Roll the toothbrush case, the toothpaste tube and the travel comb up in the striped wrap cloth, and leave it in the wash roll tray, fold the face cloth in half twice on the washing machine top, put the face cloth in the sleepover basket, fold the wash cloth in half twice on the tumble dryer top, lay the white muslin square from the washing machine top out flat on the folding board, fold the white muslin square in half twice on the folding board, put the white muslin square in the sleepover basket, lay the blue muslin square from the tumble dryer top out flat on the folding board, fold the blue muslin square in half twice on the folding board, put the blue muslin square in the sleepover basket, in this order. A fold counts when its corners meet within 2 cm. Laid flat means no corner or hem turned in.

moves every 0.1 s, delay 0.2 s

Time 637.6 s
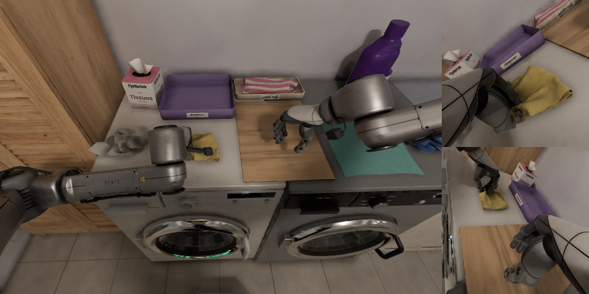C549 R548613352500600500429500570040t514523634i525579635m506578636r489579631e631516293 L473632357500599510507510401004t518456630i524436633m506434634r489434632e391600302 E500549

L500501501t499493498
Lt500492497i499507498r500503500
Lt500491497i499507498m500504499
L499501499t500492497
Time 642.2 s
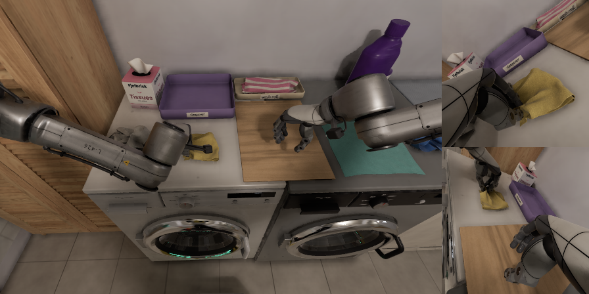C549 R548612351500600500429500570040t514523634i525579635m506578636r489579631e631516293 L473630358499599512508512401001t518456633i524439635m506439635r489444632e391554320 E500549

L499499499t501485494e515472506
Lt501485494e508487503
Lt501485494
Lt501485494
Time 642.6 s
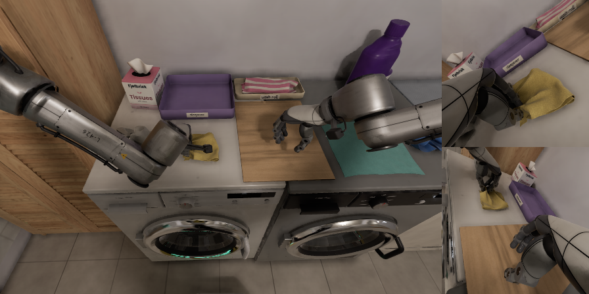C549 R548612351500600500429500570040t514523634i525579635m506578636r489579631e630516293 L472629358499599511508511401001t518456633i524439635m506439635r489444632e399536324 E500549

Lt501485494
Lt501485494
L500497500499500500500t501485494
L501492502496500500500t501485494
L502487503494501500500t501485494
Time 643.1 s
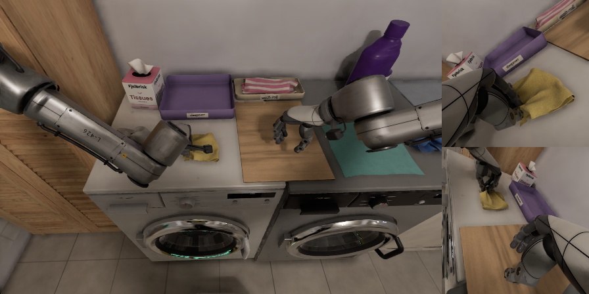C549 R548613351500600500429500570040t514523634i525579635m506578636r489579631e631516293 L473630358499599511508511401001t518456633i524439635m506439635r489444632e399536324 E500549

L503485503494502499500t501485494
L505484503494502499500t501485494
L507486503494502500500t501485494
L508487503494502500500t501485494
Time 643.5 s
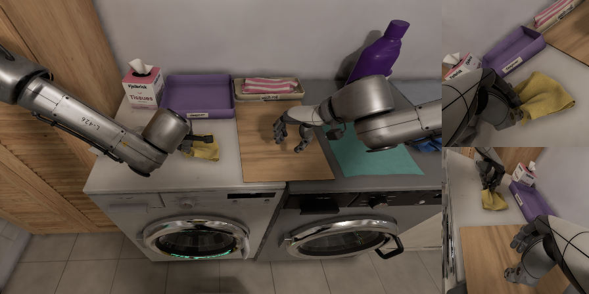C549 R548613351500600500429500570040t514523634i525579635m506578636r489579631e631516293 L474626359500600504506504400001t518456633i524439635m506439635r489444632e399531323 E500549

L509488503494502499500t501485494
L510489502494502499500t501485494
L510489502495502500500t501485494
L510489503495502500500t501485494e512485501
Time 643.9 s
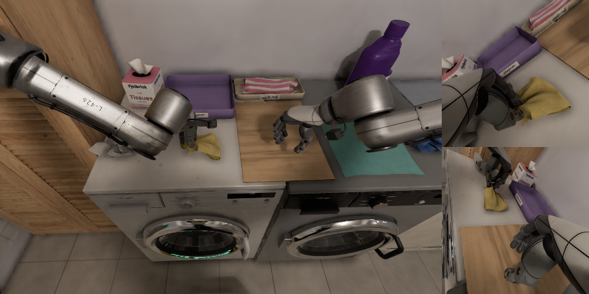C549 R548613351500600500429500570040t514523634i525579635m506578636r489579631e631516293 L477621360500600495503495400001t518456633i524439635m506439635r489444632e401525323 E500549

L510489503495502500500t501485494
L508491502496502500500t501485494
L504494501498501500500t501485494
Lt501485494
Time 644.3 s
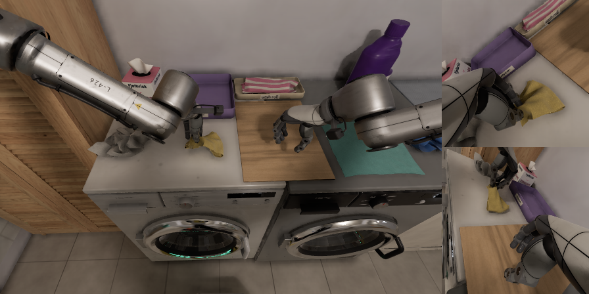C549 R548613351500600500429500570040t514523634i525579635m506578636r489579631e631516293 L482616362500599487500487401001t518456633i524439635m506439635r489444632e406518323 E500549

Lt501485494
Lt501485494
Lt501485494
Lt501485494
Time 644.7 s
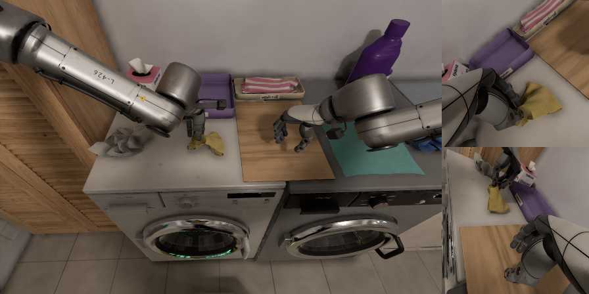C549 R548612351500600500429500570040t514523634i525579635m506578636r489579631e630516293 L483615362500599485500485401001t518456633i524439635m506439635r489444632e407517324 E500549

Lt501485494
Lt501485494
Lt501485494
L502496500499500500500t501485494
L505493501t501485494
L507491502499500500500t501485494
L507490503498500500500t501485494
L507490503t501485494
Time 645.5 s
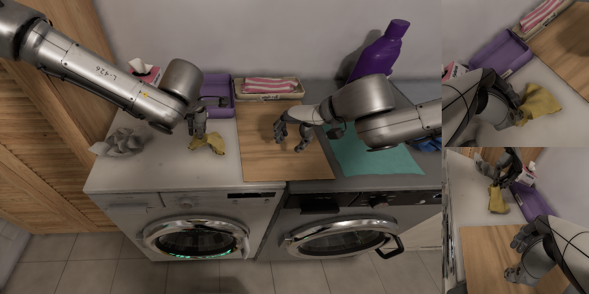C549 R548612351500600500429500570040t514523634i525579635m506578636r489579631e631516293 L484613363500599484500484401001t518456633i524439635m506439635r489444632e408516324 E500549

L508490502498500500500t501485494
L507490502t501485494
L507490503499500500500t501485494
L505493502t501485494
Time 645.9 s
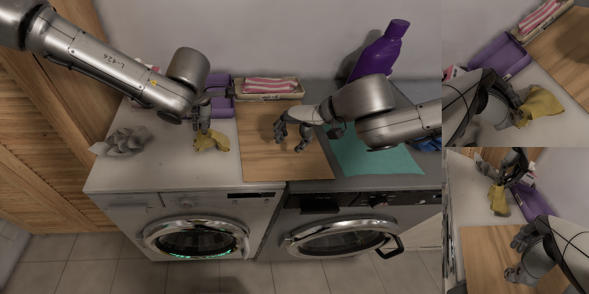C549 R548612351500600500429500570040t514523634i525579635m506578636r489579631e631516293 L488609364500598481500481402001t518456633i524439635m506439635r489444632e411513324 E500549

L502496500t501485494
Lt501485494
Lt501485494
Lt501485494
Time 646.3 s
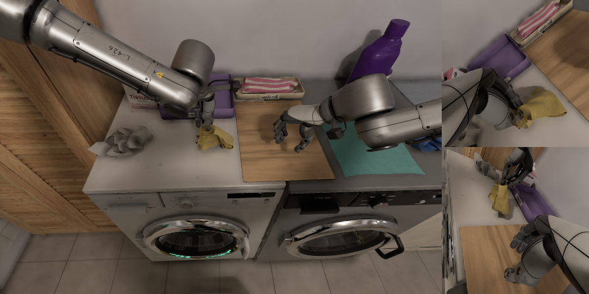C549 R548612351500600500429500570040t514523634i525579635m506578636r489579631e630516293 L490607365500598480500480402001t518456633i524439635m506439635r489444632e413511324 E500549

Lt501485494
Lt501485494
L498500499t501485494
Lt501485494
Lt501485494
Lt501485494
Lt501485494
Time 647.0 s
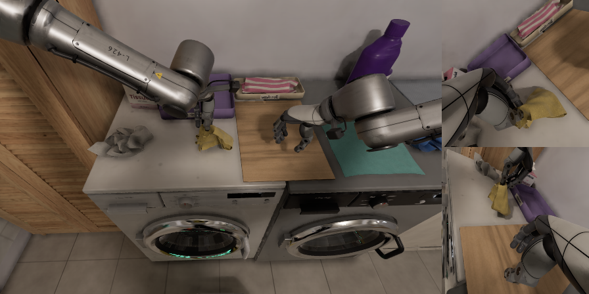C549 R548612351500600500429500570040t514523634i525579635m506578636r489579631e630516293 L489607365500598480500480402001t518456633i524439635m506439635r489444632e413512324 E500549

Lt501485494
Lt501485494
Lt501485494
Lt501485494
L500496500499497499500t501485494
L502491501499493499500t501485494
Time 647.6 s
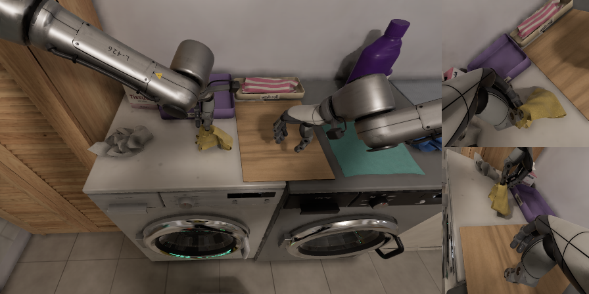C549 R548612351500600500429500570040t514523634i525579635m506578636r489579631e630516293 L490607365500598480500480402001t518456633i524439635m506439635r489444632e413512324 E500549

L504487502500491500500t501485494e511491500
L505487501500490500500t501485494e513490500
L505487501500490500500t501485494
L504487502500490500500t501485494
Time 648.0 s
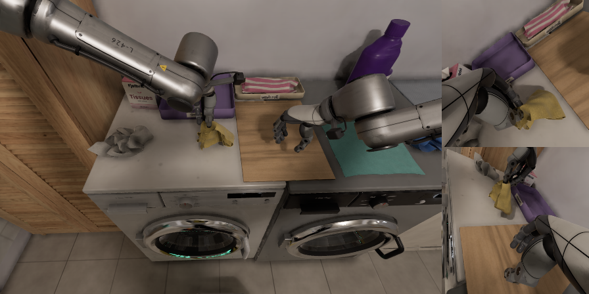C549 R548612351500600500429500570040t514523634i525579635m506578636r489579631e631516293 L491604366503598480509479403001t518456633i524439635m506439635r489444632e415510324 E500549

L504487502500489500500t501485494
L504488501500489500500t501485494
L503491501500490500500t501485494
L503493500500490500500t501485494
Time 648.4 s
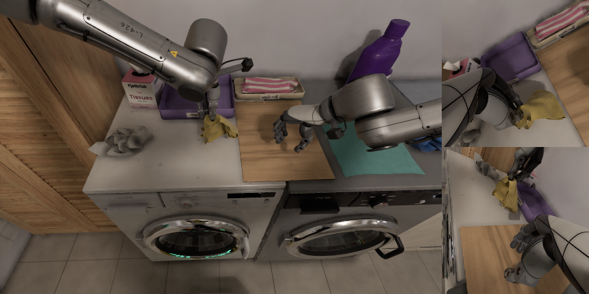C549 R548612351500600500429500570040t514523634i525579635m506578636r489579631e630516293 L493599367506598480525479405001t518456633i524439635m506439635r489444632e419506323 E500549

L502495500500490500500t501485494
L502496499499490500500t501485494
L502496499499490500500t501485494
L503496500500490500500t501485494
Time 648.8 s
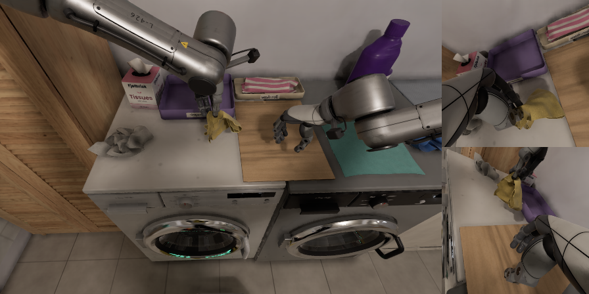C549 R548612351500600500429500570040t514523634i525579635m506578636r489579631e630516293 L495596367509598481538479410001t518456633i524439635m506439635r489444632e423504324 E500549

L503496500500490499500t501485494
L503496499500489499500t501485494
L502496499499489500500t501485494e511497501
L502496499499490500500t501485494e512497501
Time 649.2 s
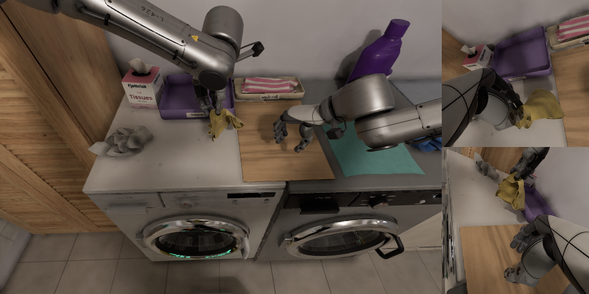C549 R548612351500600500429500570040t514523634i525579635m506578636r489579631e630516293 L496595368513597482551477417001t518456633i524439635m506439635r489444632e426504324 E500549

L502495499500490500500t501485494
L503496499500490500500t501485494
L503496500499490499500t501485494
L502496500499490499500t501485494
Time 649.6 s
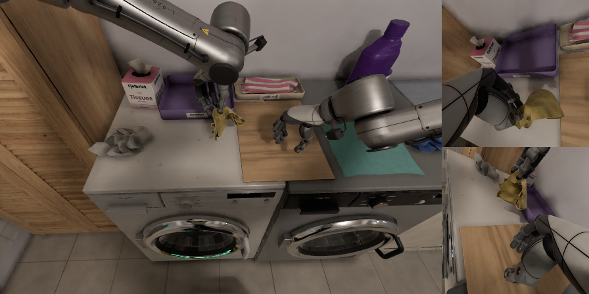C549 R548613351500600500429500570040t514523634i525579635m506578636r489579631e630516293 L498594368516597483563477426001t518456633i524439635m506439635r489444632e430502324 E500549

L502497499499490500500t501485494
L503497499500490500500t501485494
L503496499500489500500t501485494
L502496499500489499500t501485494
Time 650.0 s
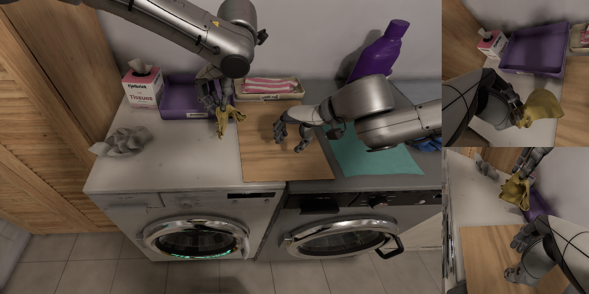C549 R548613351500600500429500570040t514523634i525579635m506578636r489579631e630516293 L500593368519597484573475437001t518456633i524439635m506439635r489444632e434502324 E500549

L501497499500493500500t501485494
L500498499t501485494
Lt501485494
Lt501485494
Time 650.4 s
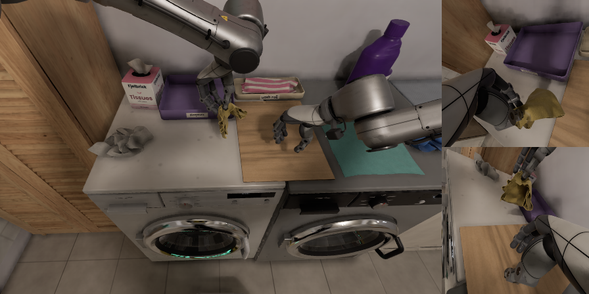C549 R548613351500600500429500570040t514523634i525579635m506578636r489579631e630516293 L501592368521597487581475447001t518456633i524440635m506439635r489444632e436502324 E500549

L499499499500500499500t501485494
Lt501485494
Lt501485494
Lt501485494
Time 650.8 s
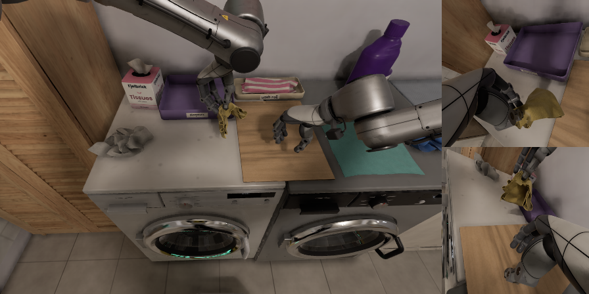C549 R548613351500600500429500570040t514523634i525579635m506578636r489579631e630516293 L501592368522597487581475447001t518456633i524440635m506439635r489444632e437502324 E500549

Lt501485494
Lt501485494
Lt501485494
Lt501485494
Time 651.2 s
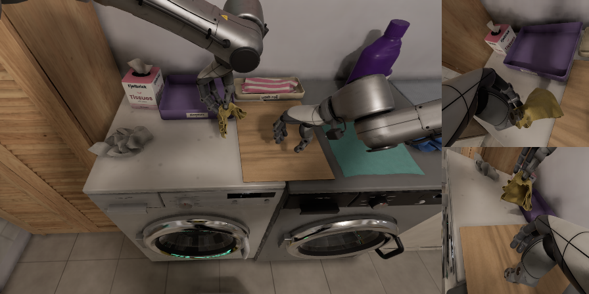C549 R548613351500600500429500570040t514523634i525579635m506578636r489579631e630516293 L501592368522597487581475447001t518456633i524440635m506439635r489444632e436502325 E500549

Lt501485494
Lt501485494
Lt501485494
Rt500501500i500499500m500499500r500499500 Lt501485494
R495499502503500502500t500504500i500498500 L498497499498500498500t501485494
R489500507505501505500t500501500i500499500 L496494499496500494500t501485494
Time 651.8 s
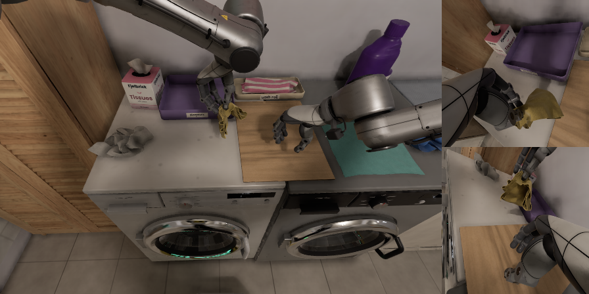C549 R548613351500600500429500570040t514523634i525579635m506578636r489579631e630516293 L501592368522597487581475446001t518456633i524440635m506439635r489444632e436502325 E500549

R485501510507501507500t500501500m500499500r500498500 L495493499495501492500t501485494
R483501512508501507500t500505499i500497499m500497499r500496500 L495492499494501491500t501485494
R484501512508501507500t500502500i500498500m500497500r500498500 L496492499494501491500t501485494
R485501511508502507500t500502500m500499500r500496500 L496492499494501492500t501485494
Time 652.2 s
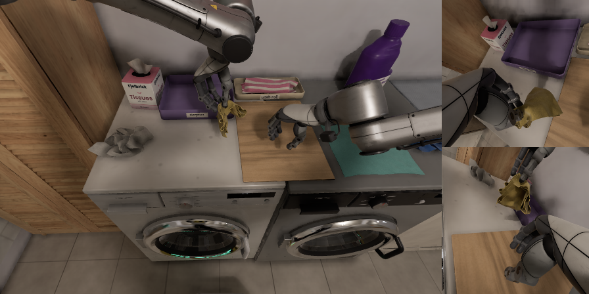C549 R543613355493599508430489570036t514525634i525577635m506577636r489577631e632523294 L500590368529594481578465448001t518456633i524440635m506439635r489444632e432503324 E500549

R485501511508502508500t500506499i499497500m500498500 L496493498494501492500t501485494
R484501511508501508500t500501500i500499500m500498500r500498500 L496493498494501491500t501485494
R484501512508501508500t500502500i500496500m500496500r500498500 L496493499494501491500t501485494
R483501511508501507500t500501500i500499500m500499500r500497500 L496493499494501491500t501485494e489506500
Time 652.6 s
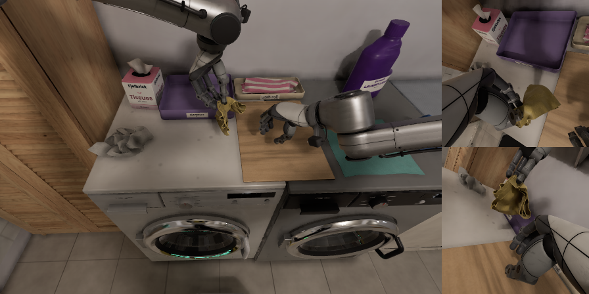C549 R537613361483597519433475570028t515530634i524574635m506574635r489573631e634537295 L500587367540587473572451450001t518456633i524440635m506439635r489444632e424504324 E500549

R484501511508501507500t500498500i500501500r500499500 L496493499494501492500t501485494
R485501511508501508500t500501500i500498500m500497500r500498500 L496492498494501492500t501485494
R489501507506501506500i500498500m500499500 L497494499496501494500t501485494
R495501503t501510498i500494499m500497499 Lt501485494
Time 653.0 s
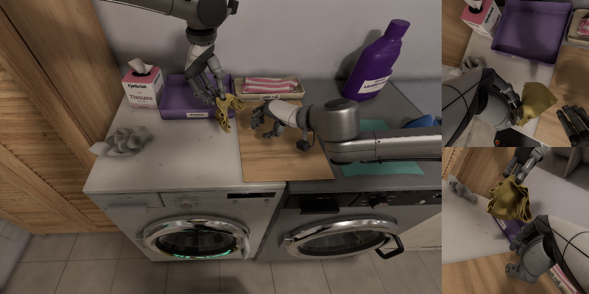C549 R530614367474592529437461567027t515530634i525573635m506572635r489571631e634552296 L499584367550579464564439454001t518456633i524440635m506439635r489444632e419506323 E500549

Rt500500501i500499500m500498500 Lt501485494
Rt499500500m500499500 Lt501485494
Rt500505498i500496499m500498499 Lt501485494
Rt500499500i500499500m500499500 Lt501485494
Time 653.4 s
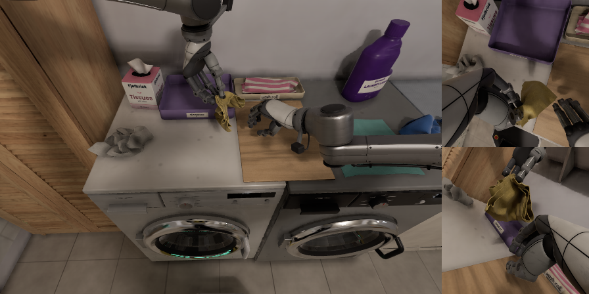C549 R528614368471590533439456566019t516534634i525569635m506569635r489569631e634560295 L499583367553576462562435455001t518456633i524440635m506439635r489444632e416507323 E500549

Rt500502500i500499500 Lt501485494
R498499499t500506499i499498500m500498500 Lt501485494
Rt499497501i500501501m500501501 Lt501485494
Rt499496501m500501500 Lt501485494
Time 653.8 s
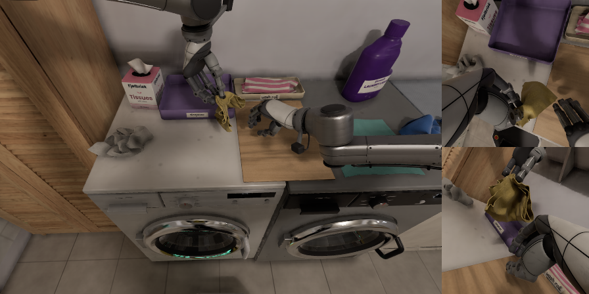C549 R528614368471590533439456566016t516535633i525568635m506568635r489569631e634560295 L499583367553576462562435455001t518456633i524440635m506439635r489444632e416507323 E500549

Lt501485494
Lt501485494
Lt501485494
Lt501485494
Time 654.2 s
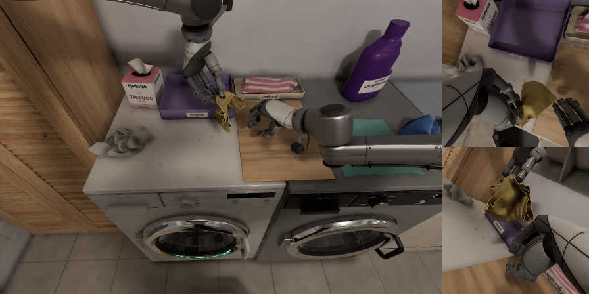C549 R528614368471590533439456566019t516533634i525568636m506568635r489569631e634560295 L499583367553576462562435455001t518456633i524440635m506439635r489444632e416507323 E500549

Lt501485494
Lt501485494
R501499498499500499500t500499500m500501500 L498500499501502501500t501485494
R504499496498500498500 L498502501503505502500t501485494
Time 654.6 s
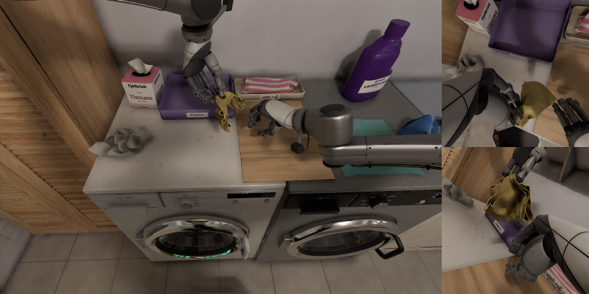C549 R528614368471590533439456566019t516533634i525568636m506568635r489569631e634560295 L499583367553576462562435455001t518456633i524440635m506439635r489444632e416507323 E500549

R505498495498499498500t500499500i500501499r500501500 L497504502505508504500t501485494
R505498494498499498500 L497505502505510504500t501485494
R506498494498499498500t500499500i500501500 L497505502505510504500t501485494
R506498495497500497500 L496505503506509504500t501485494
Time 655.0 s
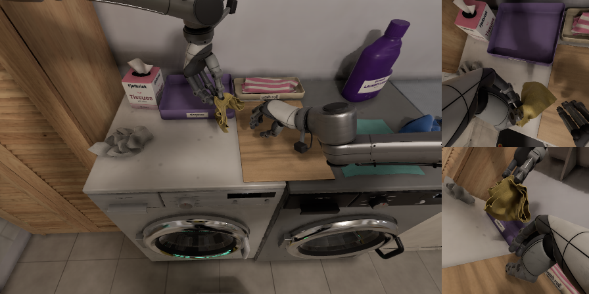C549 R530614367472591530438459567021t516532634i525569635m506569635r489570631e634557295 L498584368546580462560440447001t518456633i524440635m506439635r489444632e417508324 E500549

R506498495497500497500t500499500i500501500m500501500r500501500 L496504503506509505500t501485494
R505498494497499497500 L497504503506509504500t501485494
R506498493497499497500t500499500i500501500 L497505502506510504500t501485494
R506498494 L497505502505510504500t501485494
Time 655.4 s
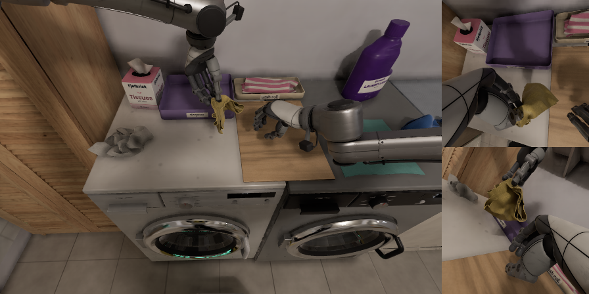C549 R533614365475593527436464568023t515531634i525570635m506570635r489571631e635552294 L496587370535586462555448435001t518456633i524440635m506439635r489444632e419508324 E500549

R506498494498499498500t500499500m500501500r500501500 L497505502505509504500t501485494
R506498494497499497500 L497505502506509504500t501485494
R506498495497500497500t500499500i500501500 L496504502506509505500t501485494
R506498494497500497500 L496504502506509505500t501485494
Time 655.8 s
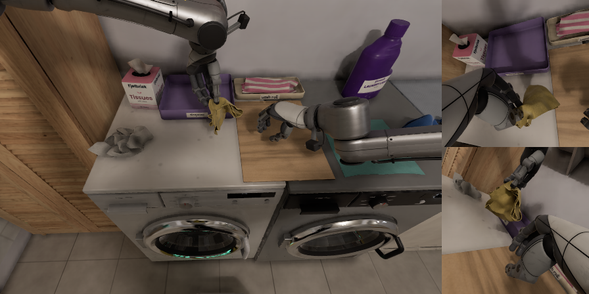C549 R536613363478595523434468568024t515530634i525571635m506571635r489572631e636547293 L495589371525590465548457424001t518456633i524440635m506439635r489444632e419508325 E500549

R506498494498499497500m500501500r500501500 L497505502506510504500t501485494e503500501
R506498494498499498500 L497506502506510502500t501485494
R507498494497499498500t500499500i500501500 L497506502506510501500t501485494
R506499494497499497500e498482501 L497506502506510501500t501485494
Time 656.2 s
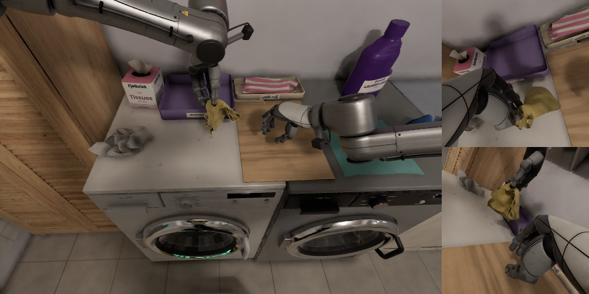C549 R539613361482596520433473569026t515530634i525572635m506572635r489572631e637541292 L494592373514594470539467414000t518456633i524440635m506439635r489444632e420508325 E500549

R506498495497500497500m500501500r500501500 L497506503506510501500t501485494
R506498495497500497500 L497506503506510501500t501485494
R506498494498499497500t500499500i500501500 L498506503506510501500t501485494
R506498493498499497500 L497506502507509502500t501485494
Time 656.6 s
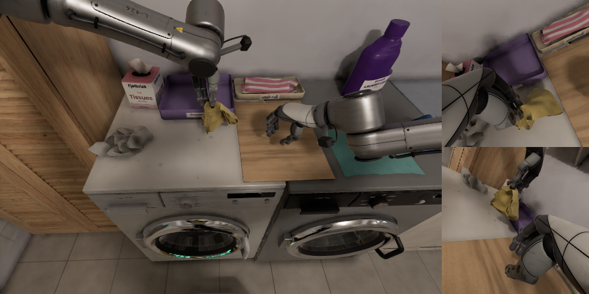C549 R542613358485598515431478569028t515529634i525573635m506573635r489573631e636535292 L492595375508597476526475407000t518456633i524439635m506439635r489444632e418509325 E500549

R506499493497500498500t500499500m500501500 L497506502507509502500t501486494
R506499494497499498500 L497506502506510501500t501486494
R504498496498499498500 L497505502505508500500t501486494
Lt501486495m500506498
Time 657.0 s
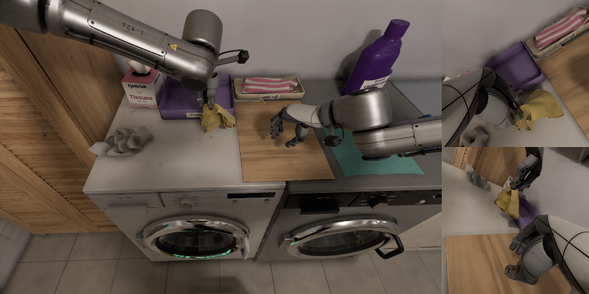C549 R545613356488599512430483569029t515528634i525573635m506573635r489574631e636530291 L492598377502599485513485402000t518456633i524439635m506439635r489444632e416511325 E500549

R500499498 Lt501486495
L500499499500500500500t501486495
Lt501485494i499511496r500501500
Lt501485494
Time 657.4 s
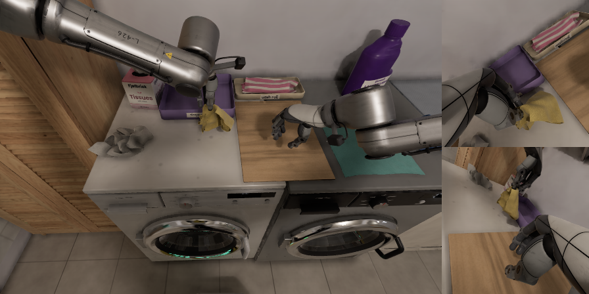C549 R546613355489599510429485569030t515528634i525573635m506574635r489574631e636527290 L491599378501599488508488401000t518456633i524439635m507440635r489444632e415513325 E500549

Lt501485494
L497501498t501485494
L495506496501500500500t501485494e499503501
L494511495502500500500t501485494e498505501
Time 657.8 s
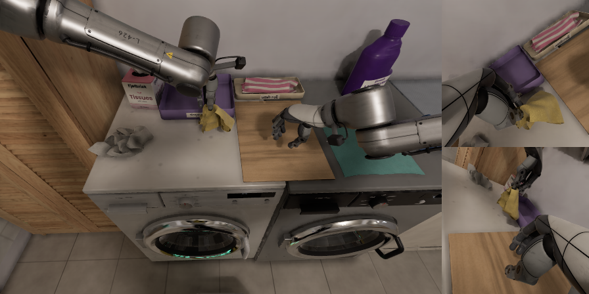C549 R546613355489599510429485569030t515528634i525573635m506574635r489574631e636527290 L491599378501599488508488401000t518456633i525440635m507440636r489445632e415513325 E500549

L493513494503500500500t501485494m499506497
L492513494t501485494
L492512494502500500500t501485494
L493512494503501500500t501485494
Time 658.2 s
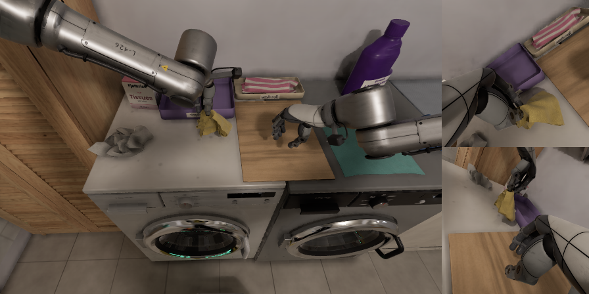C549 R546613355489599510429485569030t515528634i525573635m506574635r489574631e636527290 L489604376501600490508490401000t518456633i525440635m506440635r489445632e413515325 E500549

L492512493t501485494
L491511493502500500500t501485494
L491510492502499500500t501485494
L491510491502500500500t501485494
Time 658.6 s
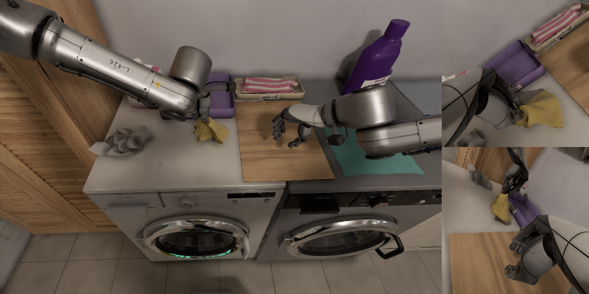C549 R546613355489599510429485569030t515528634i525573635m506574635r489574631e636527290 L486609374501600494507494400000t518456633i525440635m506440635r489445632e410519325 E500549

L491509491502500500500t501485494
L490509491502500500500t501485494
L490510491502500500500t501485494
L491510491502500500500t501485494
